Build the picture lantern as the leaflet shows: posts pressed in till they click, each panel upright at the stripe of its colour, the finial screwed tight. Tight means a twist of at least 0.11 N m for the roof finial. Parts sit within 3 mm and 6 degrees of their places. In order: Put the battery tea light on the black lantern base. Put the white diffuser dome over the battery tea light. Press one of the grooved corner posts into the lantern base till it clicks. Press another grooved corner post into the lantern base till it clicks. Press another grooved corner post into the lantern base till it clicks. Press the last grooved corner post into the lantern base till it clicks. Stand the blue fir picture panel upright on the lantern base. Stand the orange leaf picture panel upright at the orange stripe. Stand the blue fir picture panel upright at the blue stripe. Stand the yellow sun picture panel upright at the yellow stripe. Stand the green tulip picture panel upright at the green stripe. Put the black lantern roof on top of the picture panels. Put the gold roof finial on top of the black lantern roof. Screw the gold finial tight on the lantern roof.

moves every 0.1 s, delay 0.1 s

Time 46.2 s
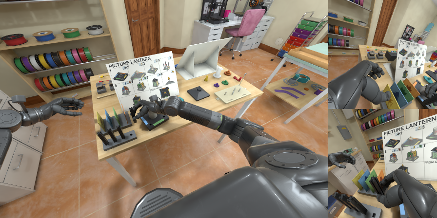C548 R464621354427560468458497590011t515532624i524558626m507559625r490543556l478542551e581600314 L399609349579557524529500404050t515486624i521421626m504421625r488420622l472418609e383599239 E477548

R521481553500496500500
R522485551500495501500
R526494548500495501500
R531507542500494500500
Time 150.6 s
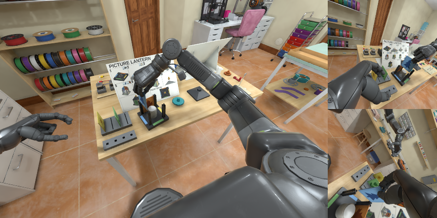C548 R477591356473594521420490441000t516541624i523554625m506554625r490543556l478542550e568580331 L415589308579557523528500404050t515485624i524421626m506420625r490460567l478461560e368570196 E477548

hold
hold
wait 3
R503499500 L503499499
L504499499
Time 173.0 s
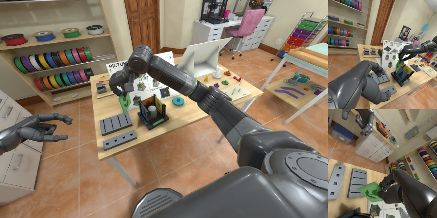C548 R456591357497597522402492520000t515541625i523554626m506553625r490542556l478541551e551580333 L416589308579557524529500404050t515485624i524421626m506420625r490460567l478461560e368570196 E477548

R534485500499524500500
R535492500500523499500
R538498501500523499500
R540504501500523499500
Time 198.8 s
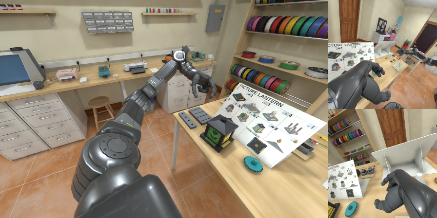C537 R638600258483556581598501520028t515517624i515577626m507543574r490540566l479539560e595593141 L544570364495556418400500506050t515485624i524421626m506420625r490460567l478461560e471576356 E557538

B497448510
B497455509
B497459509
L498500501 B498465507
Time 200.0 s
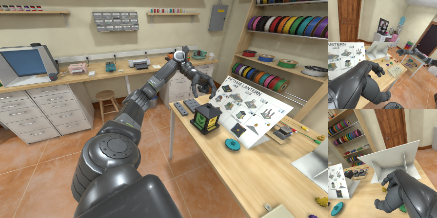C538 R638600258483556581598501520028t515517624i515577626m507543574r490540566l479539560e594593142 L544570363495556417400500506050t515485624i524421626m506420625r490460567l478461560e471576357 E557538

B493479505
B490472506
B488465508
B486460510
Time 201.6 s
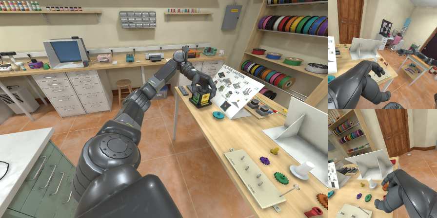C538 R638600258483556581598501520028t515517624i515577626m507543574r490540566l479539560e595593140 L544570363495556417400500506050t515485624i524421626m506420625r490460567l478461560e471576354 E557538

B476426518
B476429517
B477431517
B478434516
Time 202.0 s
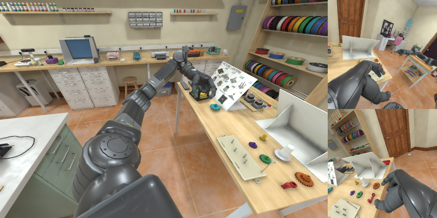C537 R638600258483556581598501520028t515517624i515577626m507543574r490540566l479539560e594593140 L544570364495556417400500506050t515485624i524421626m506420625r490460567l478461560e471576355 E557538

B479437515
B480441514
B482445514
B483450512
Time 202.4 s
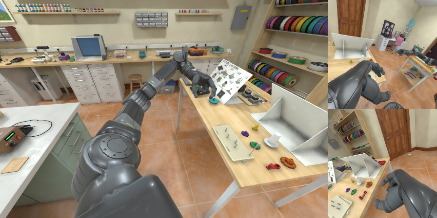C538 R638600258483556581598501520028t515517624i515577626m507543574r490540566l479539560e594593141 L544570364495556417400500506050t515485624i524421626m506420625r490460567l478461560e471576355 E557538

B485456511
B487461510
B489468508
B491473506
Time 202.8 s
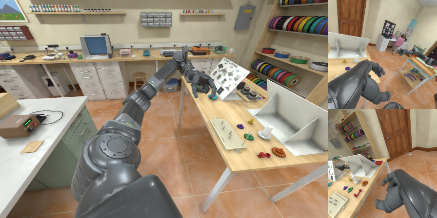C537 R638600258483556581598501520028t515517624i515577626m507543574r490540566l479539560e594593142 L544570364495556418400500506050t515485624i524421626m506420625r490460567l478461560e471576357 E557538

B493479505
B495486504
B497493502
B501497501
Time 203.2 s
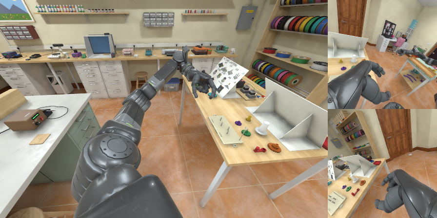C537 R638600258483556581598501520028t515517624i515577626m507543574r490540566l479539560e593593144 L544570364495556418400500506050t515485624i524421626m506420625r490460567l478461560e470576359 E557538

B506496501
B512492503
B518487505
B524483507
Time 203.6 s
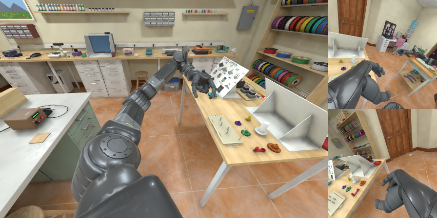C538 R638600258484557581598500520028t515517624i515577626m507543574r490540566l479539560e596593142 L544570363496556417400500506050t515485624i524421626m506420625r490460567l478461560e473576357 E557538

B530479508
B535475510
B540471511
B545468512
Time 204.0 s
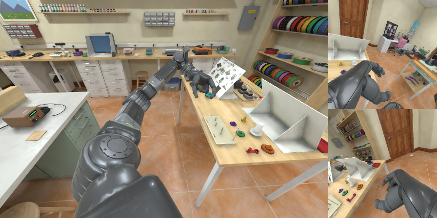C538 R638600258484556581598500520028t515517624i515577626m507543574r490540566l479539560e597593143 L544570363495556417400500506050t515485624i524421626m506420625r490460567l478461560e474576358 E557538

B550465513
B553463515
B556461516
B559459517
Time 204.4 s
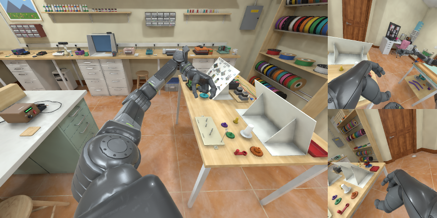C538 R638600258483556581598500520028t515517624i515577626m507543574r490540566l479539560e598593143 L544570363495556417400500505050t515485624i524421626m506420625r490460567l478461560e474576358 E557538

B561457517
B562456517
B564455518
B563456518
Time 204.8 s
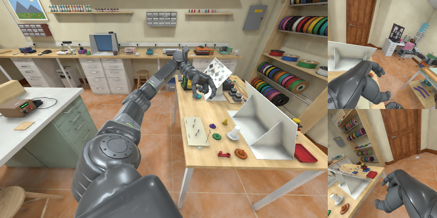C538 R638600258483556581598501520028t515517624i515577626m507543574r490540566l479539560e598593143 L544570364495556417400500506050t515485624i524421626m506420625r490460567l478461560e474576358 E557538

B563456518
B561457517
B560458516
B559459516
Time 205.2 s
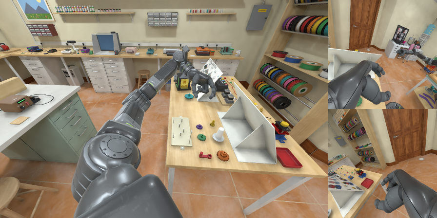C538 R638600258483556581598501520028t515517624i515577626m507543574r490540566l479539560e597593143 L544570363495556417400500506050t515485624i524421626m506420625r490460567l478461560e473576358 E557538

B555461515
B551464514
B547466513
B544469512
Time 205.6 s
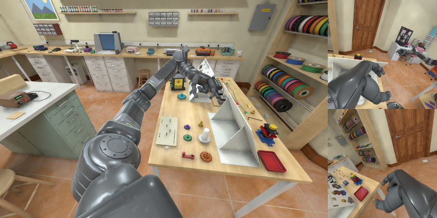C538 R638601258483556581598501520028t515517624i515577626m507543574r490540566l479539560e595593143 L544570363495556417400500506050t515485624i524421626m506420625r490460567l478461560e472576358 E557538

B539473511
B533477509
B527481508
B521485506
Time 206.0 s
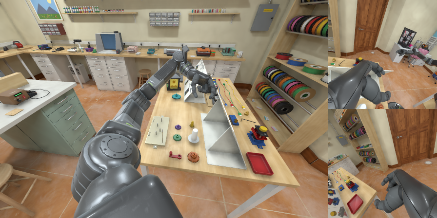C538 R637601258483556581598501520028t515517624i515577626m507543574r490540566l479539560e594593143 L544570363495556417400500506050t515485624i524421626m506420625r490460567l478461560e470576358 E557538

B515489505
B509493502
B505496501
B505494501
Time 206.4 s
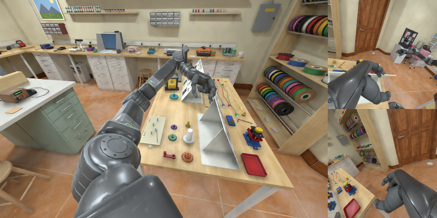C538 R637600258483556581598501520028t515517624i515577626m507543574r490540566l479539560e592593143 L543570363495556417400500506050t515485624i524421626m506420625r490460567l478461560e470576358 E557538

B511487504
B520477507
B528469509
B534461511
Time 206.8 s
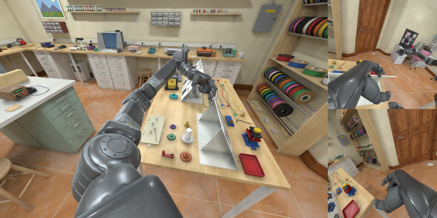C538 R639599258484557581598500520028t515517624i515577626m507543574r490540566l479539560e598593141 L545570363496556417400501505050t515485624i524421626m506420625r490460567l478461560e476576356 E557538

B539455512
B543450514
B545449514
B547448515
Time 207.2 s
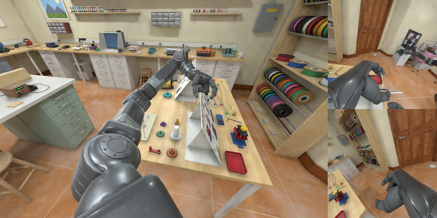C538 R638600258483556581598501520028t515517624i515577626m507543574r490540566l479539560e597593142 L544570363495556417400500506050t515485624i524421626m506420625r490460567l478461560e474576357 E557538

B546448514
B544450514
B541454513
B536459512
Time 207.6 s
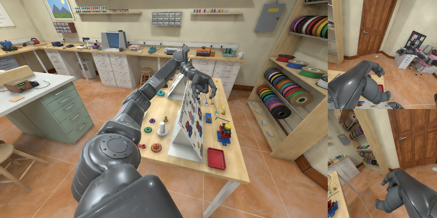C538 R638601258483556581598501520028t515517624i515577626m507543574r490540566l479539560e596593143 L544570364495556417400500506050t515485624i524421626m506420625r490460567l478461560e472576357 E557538

B530465509
B523473507
B516482505
B508491503
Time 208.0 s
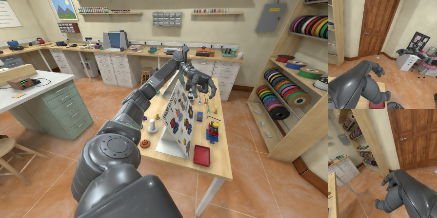C537 R637601258483556581598501520028t515517624i515577626m507543574r490540566l479539560e593593143 L543570363495556418400500506050t515485624i524421626m506420625r490460567l478461560e469576358 E557538

hold
B500500500
B501499500
B502497501
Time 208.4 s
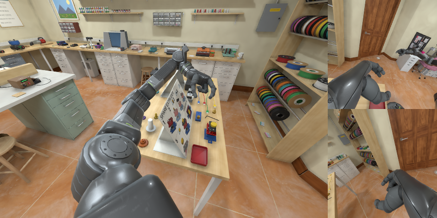C538 R638600258483556581598500520028t515517624i515577626m507543574r490540566l479539560e594593142 L544570363496556417400500505050t515485624i524421626m506420625r490460567l478461560e471576358 E557538

B503496501
B504495501
B505495501
B505495502
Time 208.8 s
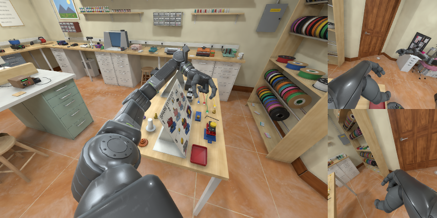C538 R638600258483556581598501520028t515517624i515577626m507543574r490540566l479539560e594593143 L544570363495556417400500506050t515485624i524421626m506420625r490460567l478461560e471576358 E557538

B505494502
B506493502
B506493502
B507493502
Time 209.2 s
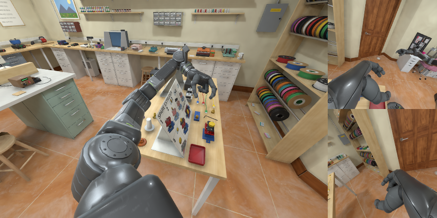C538 R638600258483556581598500520028t515517624i515577626m507543574r490540566l479539560e594593143 L544570363495556417400500506050t515485624i524421626m506420625r490460567l478461560e471576358 E557538

B507492502
B507491502
B507491502
B508491502
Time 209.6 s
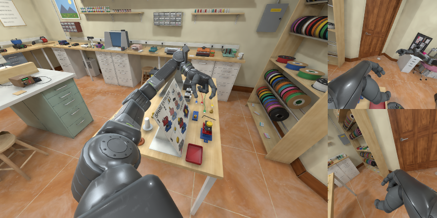C538 R638600258483556581598501520028t515517624i515577626m507543574r490540566l479539560e594593143 L544570363495556417400500506050t515485624i524421626m506420625r490460567l478461560e471576357 E557538

B508492503
B507492503
B507492502
B507491502
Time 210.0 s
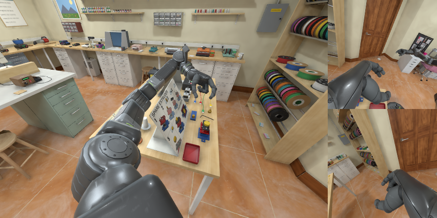C538 R638600258483556581598501520028t515517624i515577626m507543574r490540566l479539560e594593143 L544570363495556417400500506050t515485624i524421626m506420625r490460567l478461560e471576358 E557538

B507492502
B506492502
B506493502
B506493502
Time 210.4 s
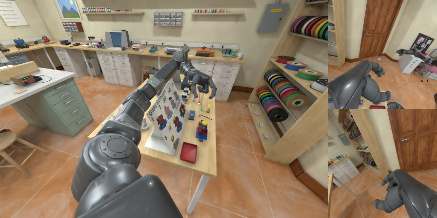C538 R638600258483556581598501520028t515517624i515577626m507543574r490540566l479539560e594593143 L544570363495556417400500506050t515485624i524421626m506420625r490460567l478461560e471576358 E557538

B506494502
B505495501
B504496501
B503496501
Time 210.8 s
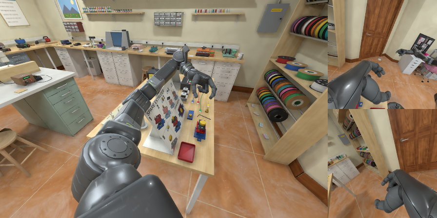C538 R638600258483556581598501520028t515517624i515577626m507543574r490540566l479539560e593593143 L544570364495556417400500506050t515485624i524421626m506420625r490460567l478461560e471576358 E557538

B502496501
B502497501
hold
hold
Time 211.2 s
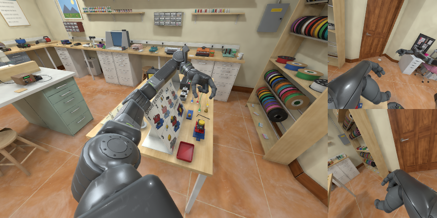C538 R638600258483556581598501520028t515517624i515577626m507543574r490540566l479539560e593593143 L544570364495556417400500506050t515485624i524421626m506420625r490460567l478461560e471576358 E557538

hold
hold
B501499500
hold
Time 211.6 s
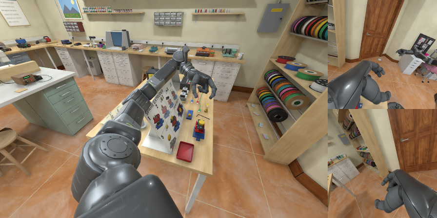C538 R638600258483556581598501520028t515517624i515577626m507543574r490540566l479539560e593593143 L544570363495556417400500506050t515485624i524421626m506420625r490460567l478461560e471576358 E557538

B501499501
B501499501
B502498501
B502497500
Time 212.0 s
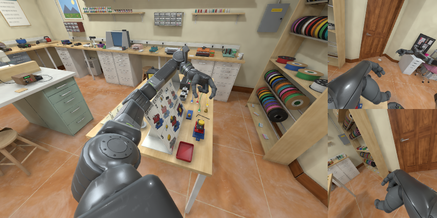C538 R638600258483556581598501520028t515517624i515577626m507543574r490540566l479539560e593593143 L544570363495556417400500506050t515485624i524421626m506420625r490460567l478461560e471576358 E557538

B502497500
B502497501
B503498501
B503497501
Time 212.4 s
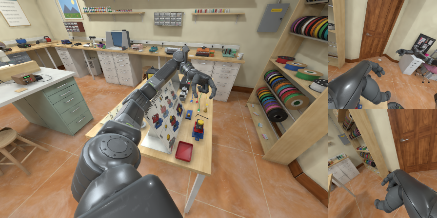C538 R638600258483556581598501520028t515517624i515577626m507543574r490540566l479539560e593593143 L544570364495556417400500506050t515485624i524421626m506420625r490460567l478461560e471576358 E557538

B503497501
B503496501
B503496501
B503496501
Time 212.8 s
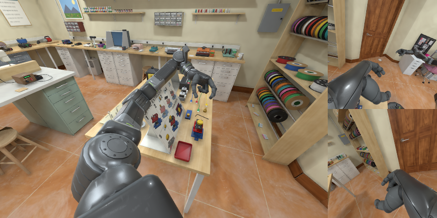C538 R638600258483556581598501520028t515517624i515577626m507543574r490540566l479539560e594593143 L544570363495556417400500506050t515485624i524421626m506420625r490460567l478461560e471576358 E557538

B503496501
B504496501
B504496501
B504496501
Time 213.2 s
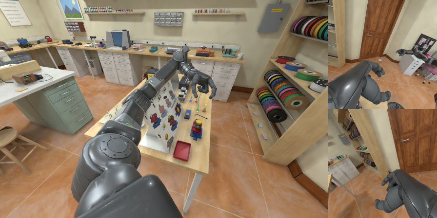C538 R638600258483556581598501520028t515517624i515577626m507543574r490540566l479539560e594593143 L544570364495556417400500505050t515485624i524421626m506420625r490460567l478461560e471576358 E557538

B503496501
B504496501
B504495501
B504495501
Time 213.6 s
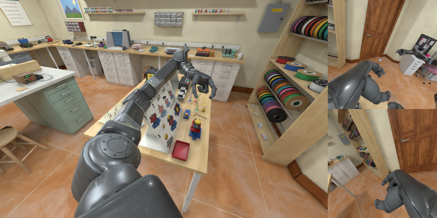C538 R638600258483556581598501520028t515517624i515577626m507543574r490540566l479539560e594593143 L544570364496556417400500505050t515485624i524421626m506420625r490460567l478461560e471576358 E557538

B503495501
B504496501
B504496501
B504496502
